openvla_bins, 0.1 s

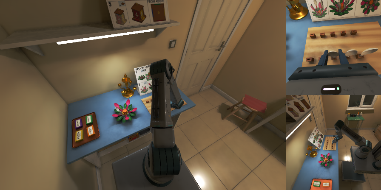R 190 76 975, -31 6 95, 90 -32 31, 34. Base. Camera 1627, 0 -69 -72

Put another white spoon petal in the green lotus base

128 124 124 128 128 128 0 128 128 128
